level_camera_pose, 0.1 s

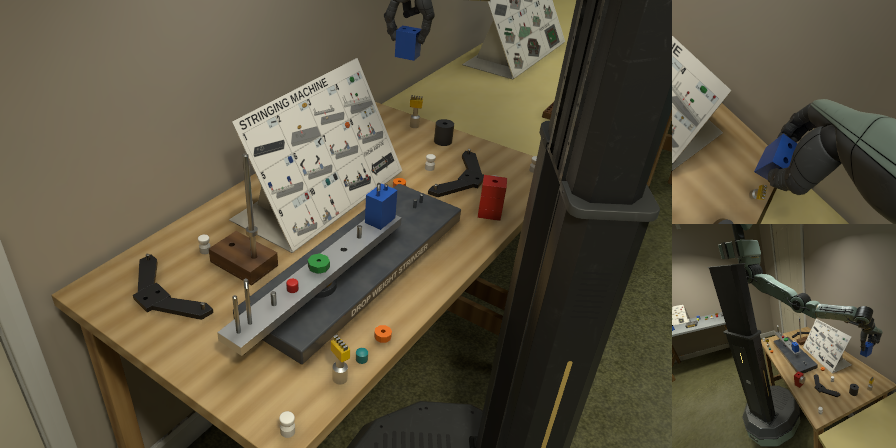R 186 608 1628, 0 100 0, -88 0 48, 48, tips 19 23 148, 30 89 150, 9 90 150, -13 52 67. Base. Camera 895, 0 59 81, 100 -1 0
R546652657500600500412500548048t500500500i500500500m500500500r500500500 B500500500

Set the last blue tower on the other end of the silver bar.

R546650657500600500412500548033t503532492i498483497m499484495
